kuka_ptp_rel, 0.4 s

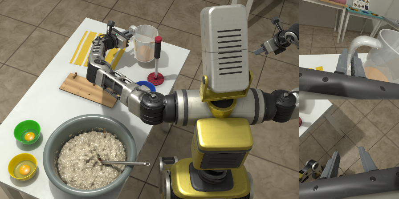R joints 83 79 -67 124 -88 74 13, 423 -265 257, 43 29 -85, 55 -84 0, 44. L joints 77 45 -108 48 18 44 -110, 667 288 135, 67 -70 -24, -72 -70 4, 10. Torso joints 329. Base. Camera -686 296 1403, 60 -5 -80, -4 -100 3

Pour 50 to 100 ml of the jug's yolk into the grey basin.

L: PTP_REL {A1 -5.92, A2 -6.50, A3 4.37, A4 -7.51, A5 2.72, A6 -3.66, A7 -3.04}
L: GRIP(0.0)
